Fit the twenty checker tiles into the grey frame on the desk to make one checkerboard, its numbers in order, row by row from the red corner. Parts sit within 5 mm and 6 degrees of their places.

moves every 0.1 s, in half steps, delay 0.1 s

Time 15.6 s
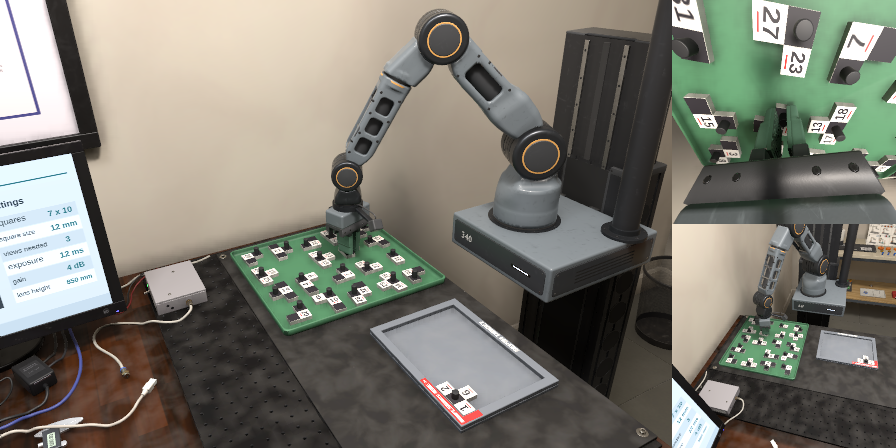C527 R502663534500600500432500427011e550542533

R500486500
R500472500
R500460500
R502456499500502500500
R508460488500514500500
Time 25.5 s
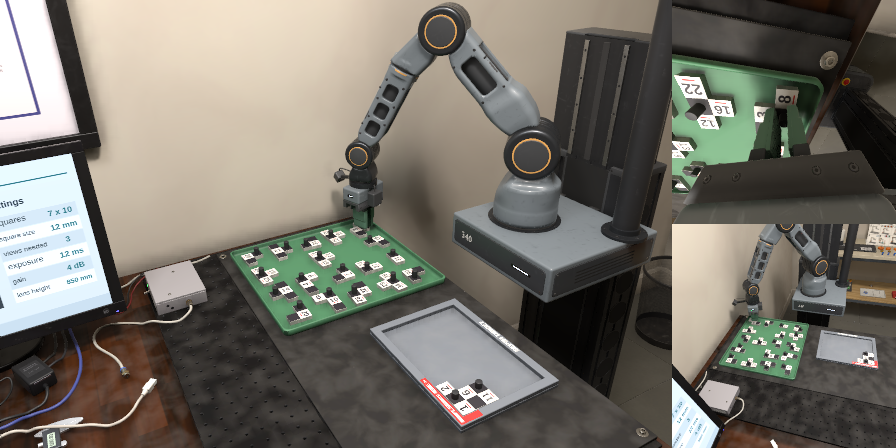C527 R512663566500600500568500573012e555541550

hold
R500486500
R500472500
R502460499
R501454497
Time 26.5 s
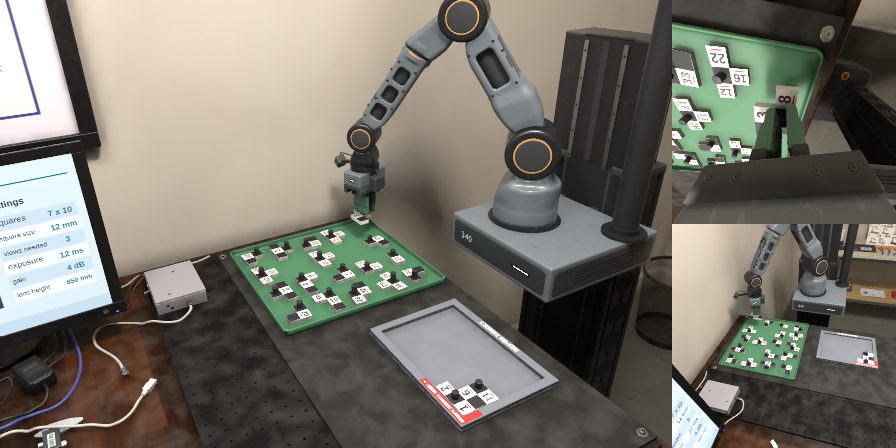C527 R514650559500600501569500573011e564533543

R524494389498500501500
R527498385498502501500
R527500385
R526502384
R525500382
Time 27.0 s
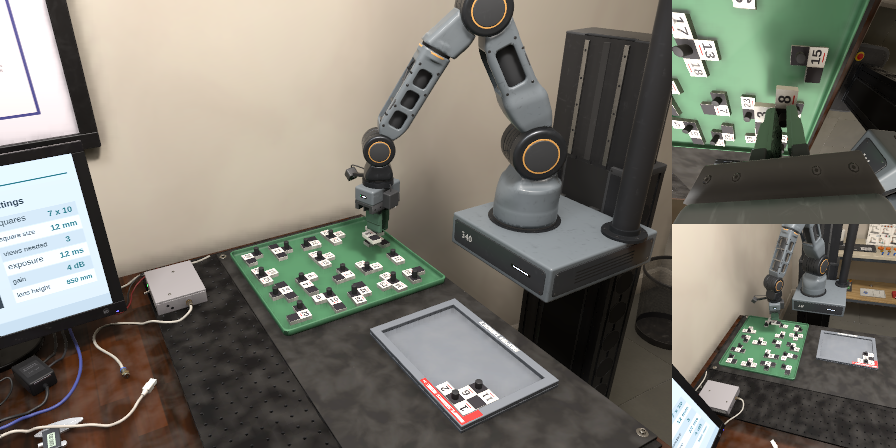C527 R520648530500600501570499572011e570530531

R526500384497502499500
R526500384
R526502384
R525500382
R526500384497502499500
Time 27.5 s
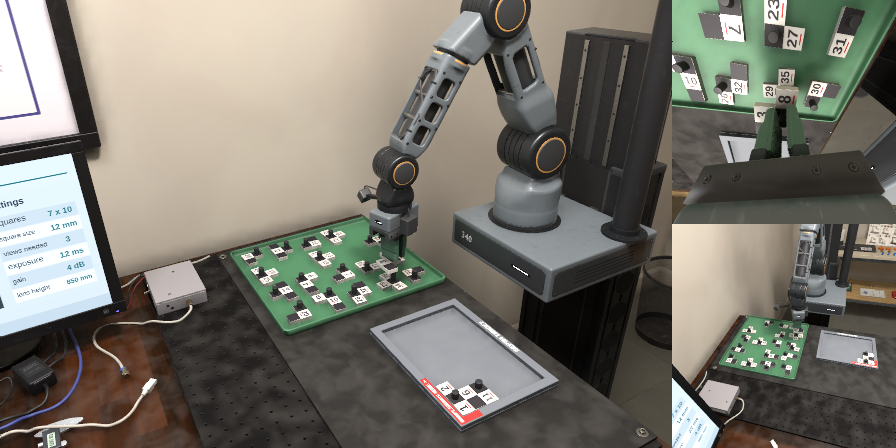C527 R526648498500600501570499571011e572530518

R526500384
R526500384
R526500384
R526500384497502499500
R526502384
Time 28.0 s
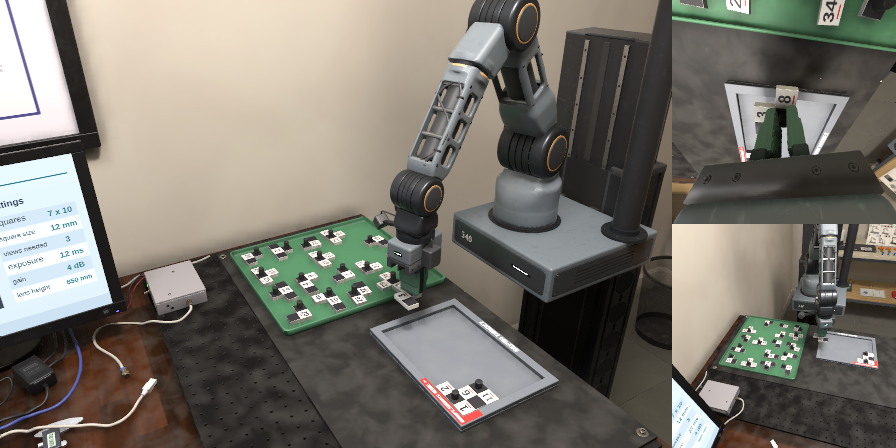C527 R532648466500600501571499571011e573534504

R524504391
R521508398
R516512418498502501500
R513516441
R507520465
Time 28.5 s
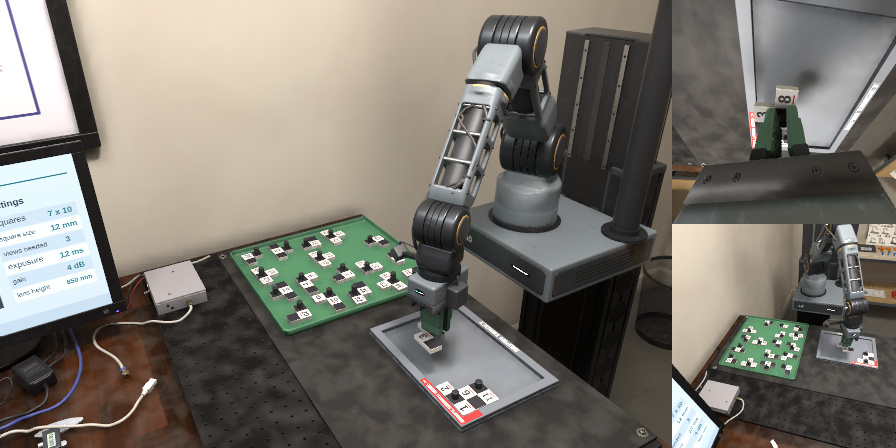C527 R538650439500600501572500570011e573542490

R504526483
R500532494
R499536498
R500528500
R500514500
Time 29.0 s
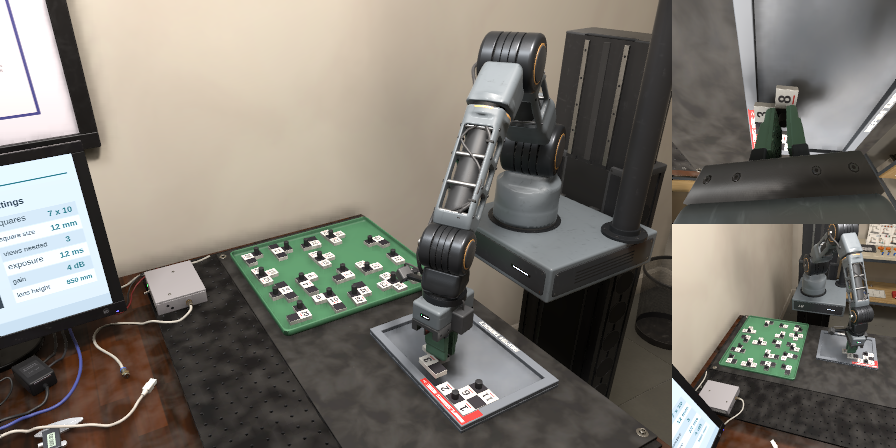C527 R539659434500600500572500569011e571548483

hold
hold
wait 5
R500500500502500499500
R500502500504500498500
R500508500
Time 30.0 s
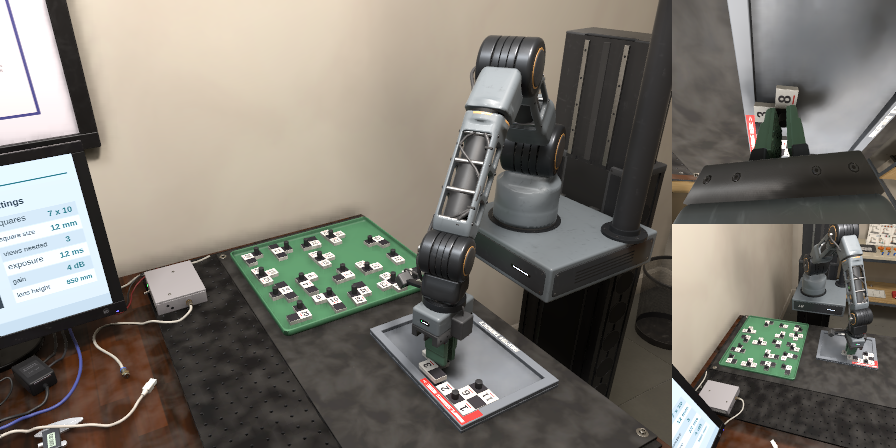C527 R539660434500600501572500569011e571548483

R500512500
R500512500
R499510498500500500514
R499506498500500500508
hold
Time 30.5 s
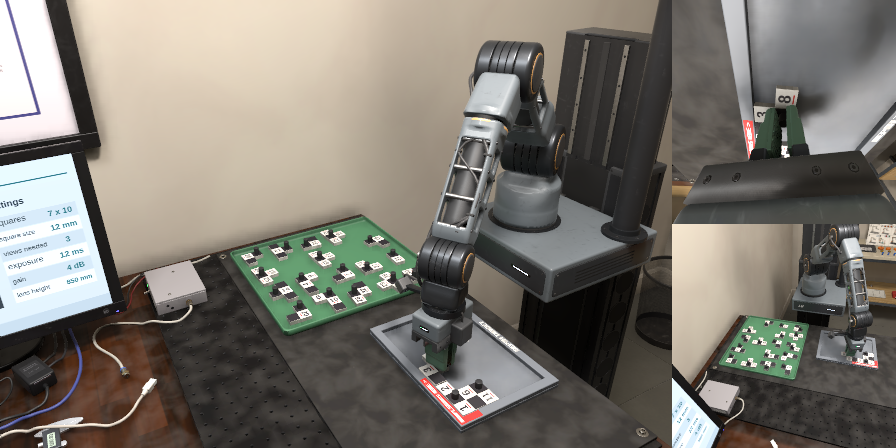C527 R539662433500600502572499569011e570550482

hold
hold
hold
R500486500
R500474500
R501474502
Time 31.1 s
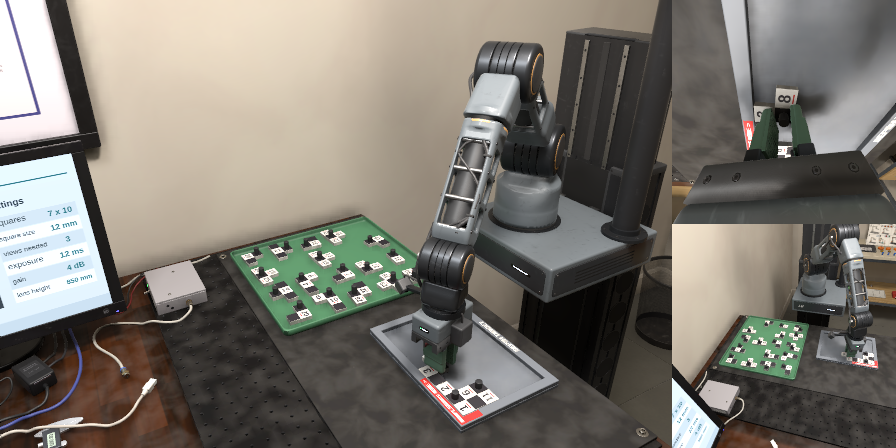C527 R539661433500600502572499569019e570550482

R499478503500500500507
R489476511
R478472524500498500500
R460476545
R445484561
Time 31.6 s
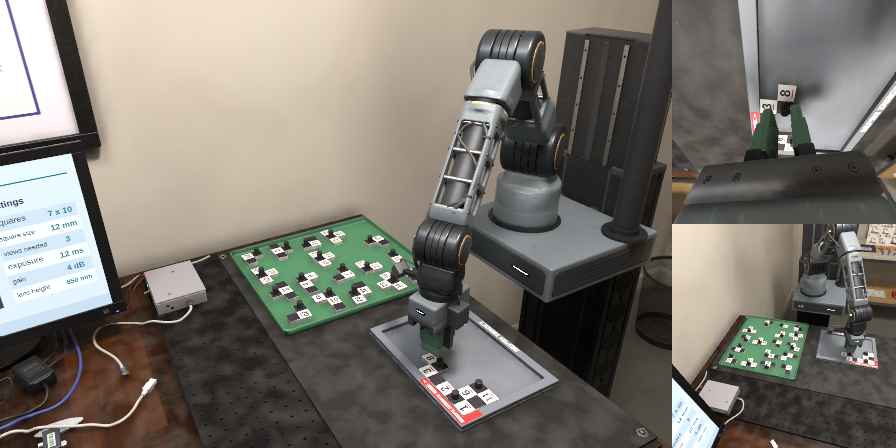C527 R536654436500600501572499570022e571545486

R431490574500498500500
R424494583
R421496586
R420500589
R419500587501498502500
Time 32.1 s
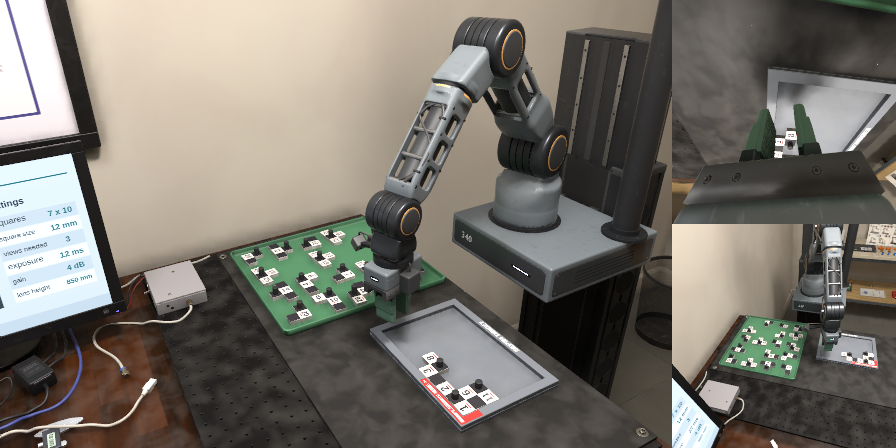C527 R518651457501600501571499571026e564542497

R419500587
R421500586501498502500
R421500586
R420500589500498500500
R420500589
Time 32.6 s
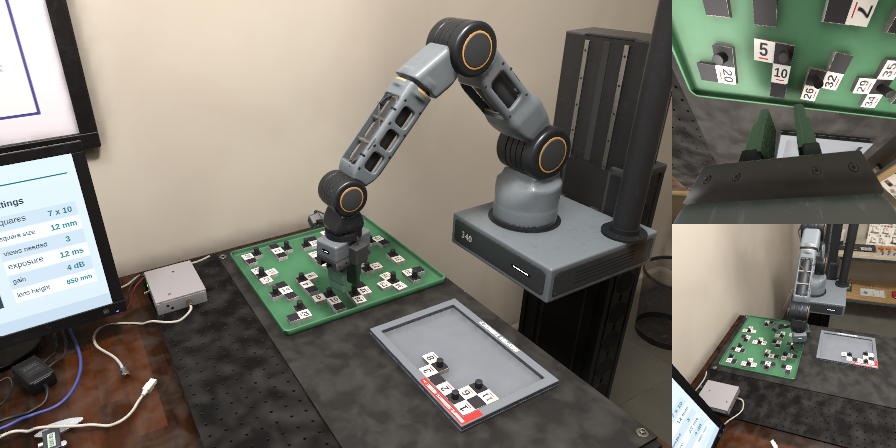C527 R497651481500600501570499572026e554544508

R426504582
R433508573501498502500
R446512559
R459516543
R476520525
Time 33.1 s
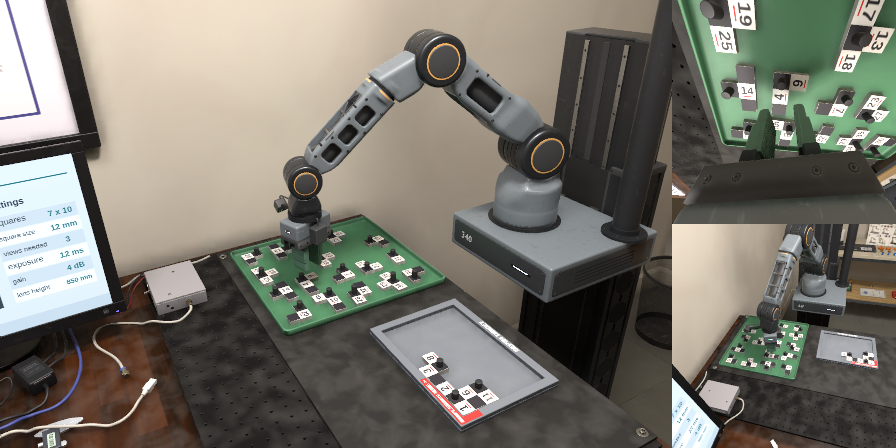C527 R479653503500600500568500573026e544550518

R489522511
R495516504
R498510501
hold
hold
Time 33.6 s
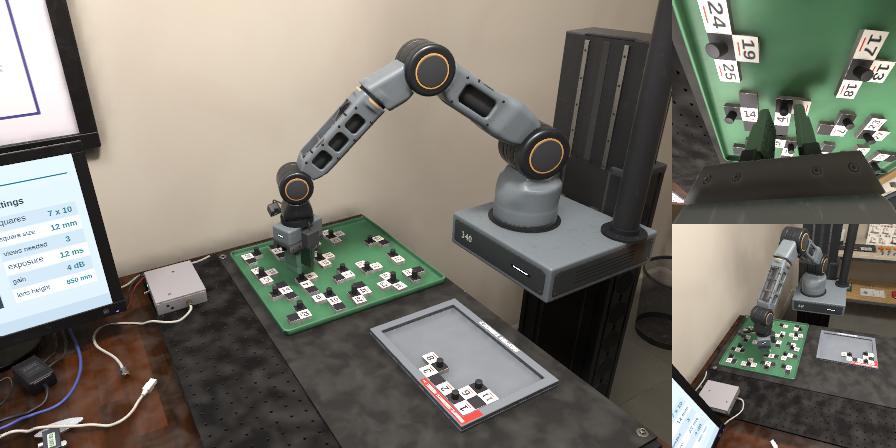C527 R475658507500600500569500573026e540554519

hold
hold
R501512497
R501526497500500500474
R499526498
R500518500
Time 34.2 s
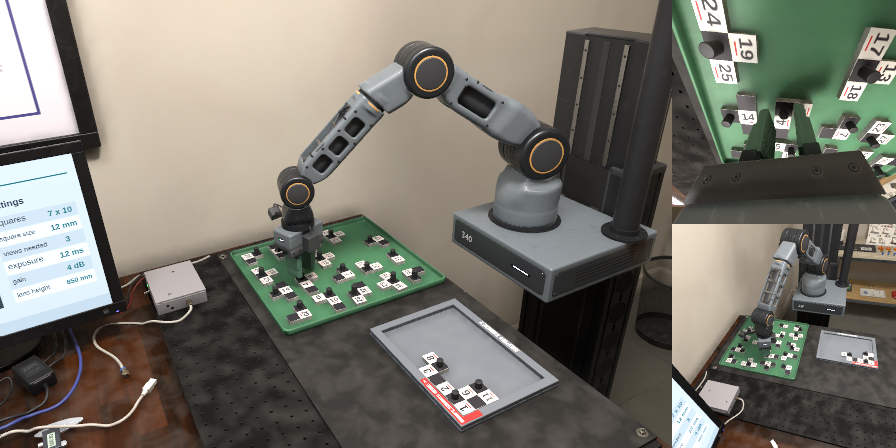C527 R476660506500600500568500573026e540556519

R500508500
R500504500
hold
hold
hold
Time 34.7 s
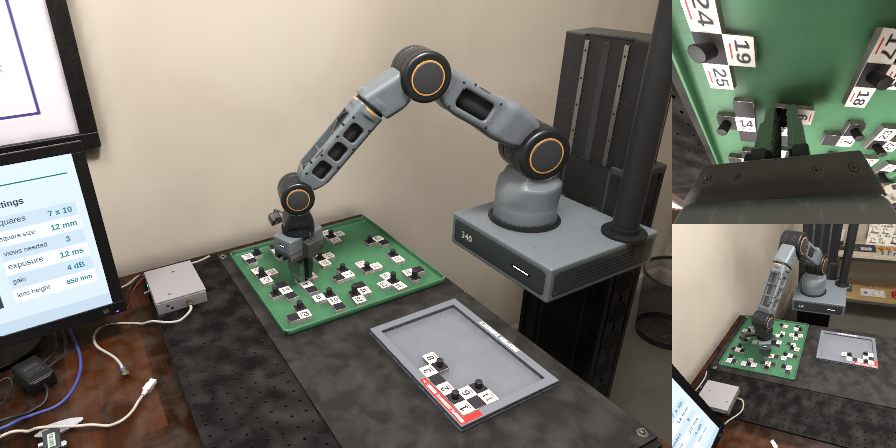C527 R475663506500600500568500573011e539557519

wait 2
R500486500
R500472500
R500456500
R502450499
R509454490
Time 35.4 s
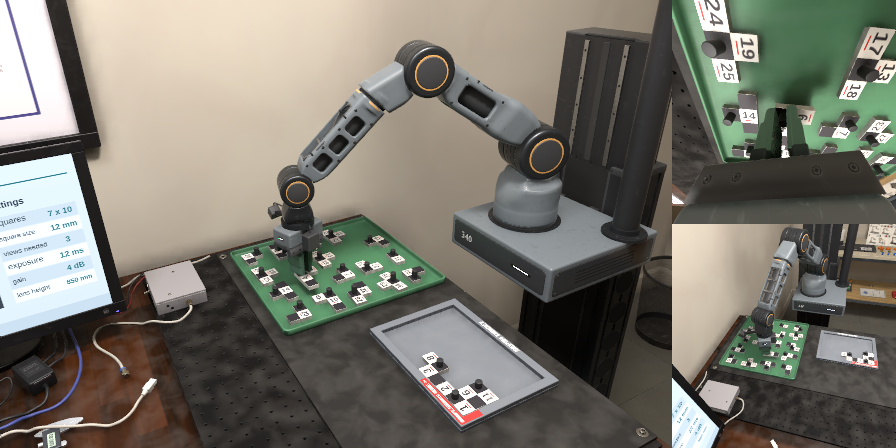C527 R475657506500600500569500573011e541554519

R521466476
R535478460
R548484444500502500500
R562490429
R570494422
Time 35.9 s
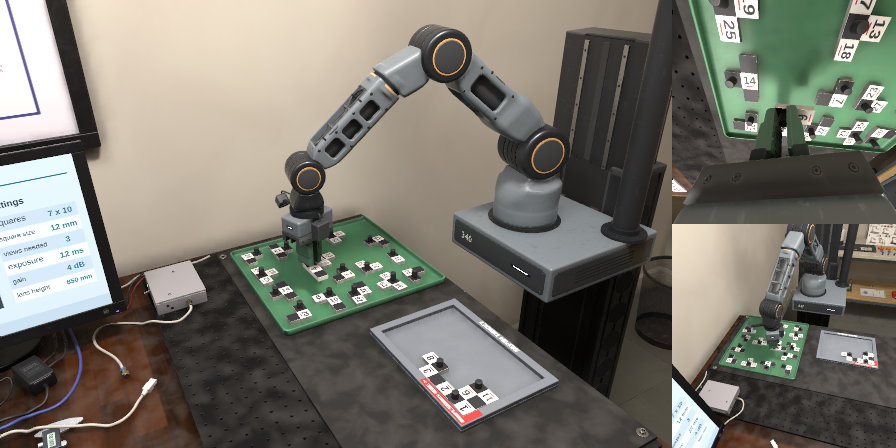C527 R483649498500600501569500572011e548547516

R571498419497502499500
R572500418
R572500417499502498500
R572500417
R571500419500502500500
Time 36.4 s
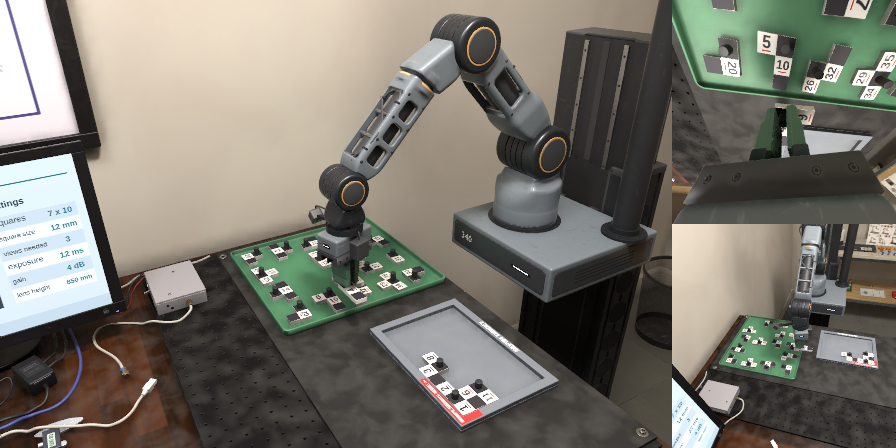C527 R502648475500600500570500571011e558542506

R572500418
R568504423497502499500
R562508429
R548512444499502498500
R535516458
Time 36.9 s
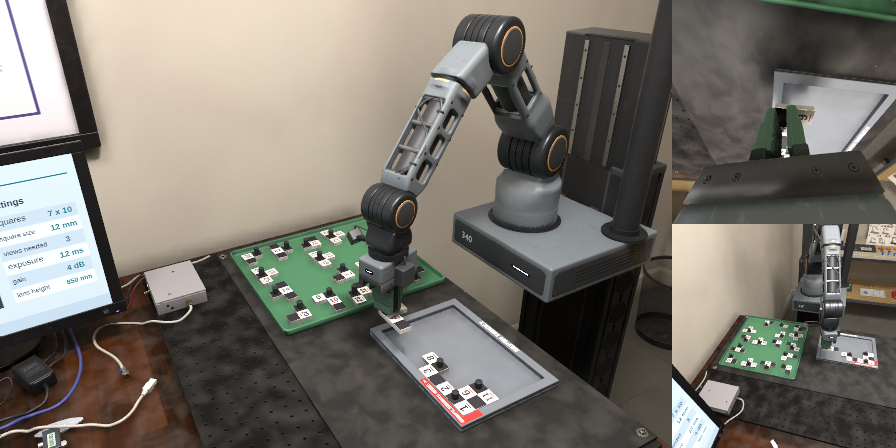C527 R521649452500600500571500570011e566542495

R521520476
R511524489
R503532497
R499536498
R498528501
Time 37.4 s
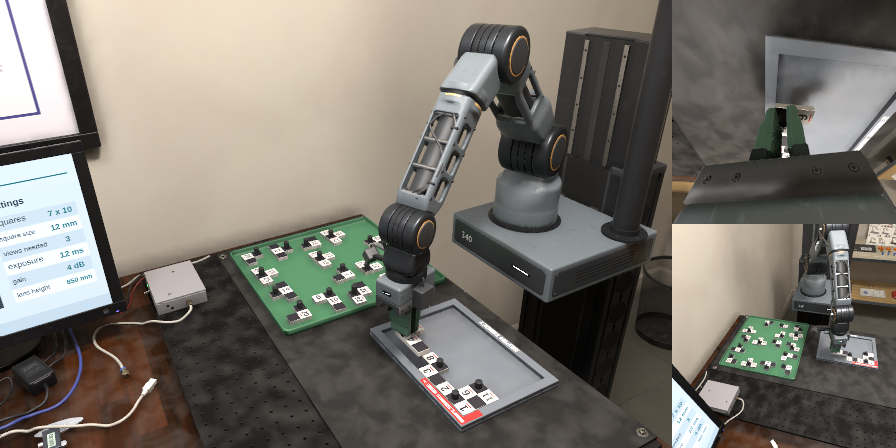C527 R525655447500600500572500570011e566545491

R500512500
hold
R500500500
hold
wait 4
R501502502503502501500
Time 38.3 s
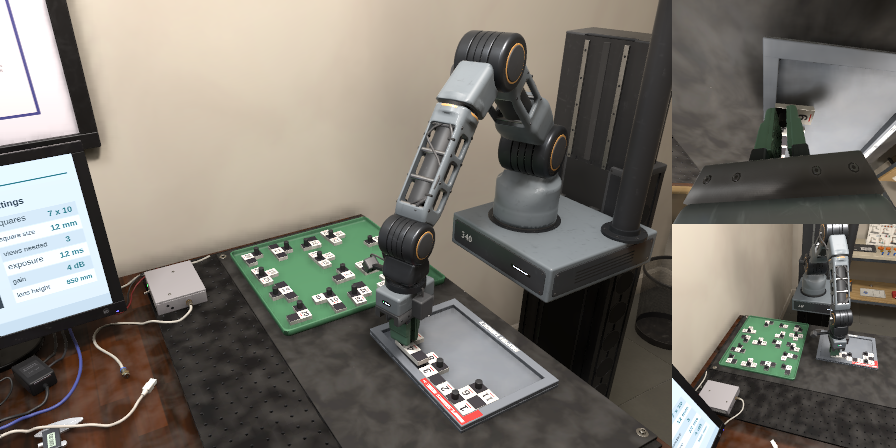C527 R525659447500600500572500570011e564547490

R503504501
R502508499
R500512500
R500514500
R500512500500500500515
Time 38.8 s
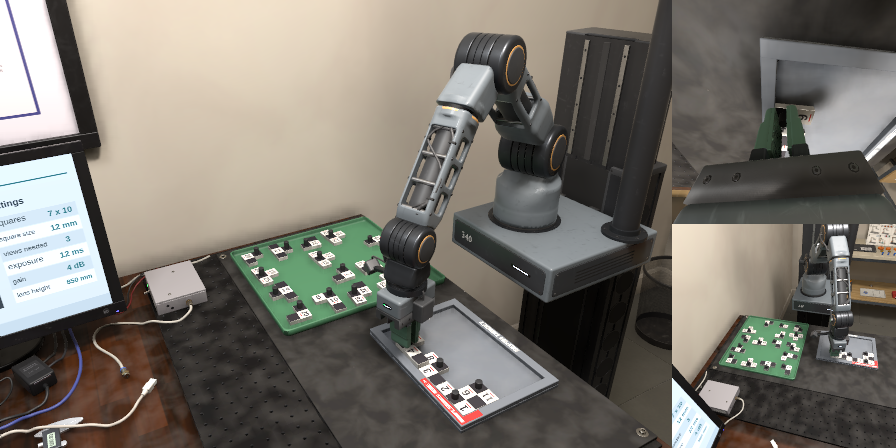C527 R525661447500600501572499569011e564548489

R500506500500500500508
hold
hold
hold
hold
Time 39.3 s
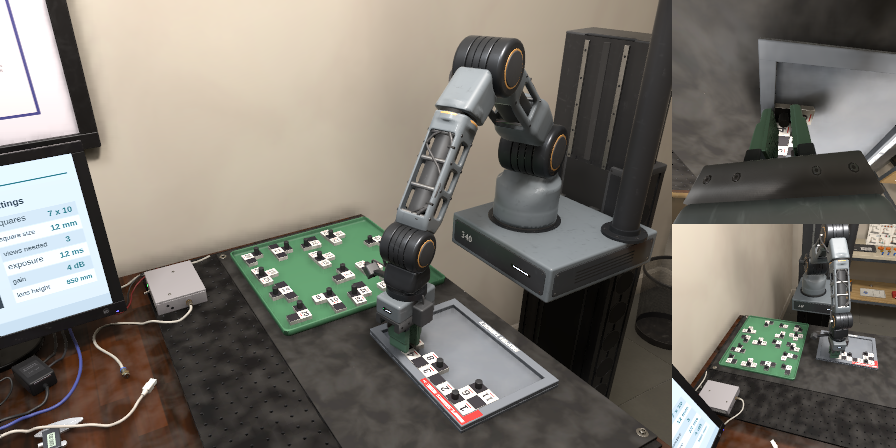C527 R525662447500600501572499569019e563549488

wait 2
R500486500
R500474500
R500472500
R499478503500500500507
R492476512
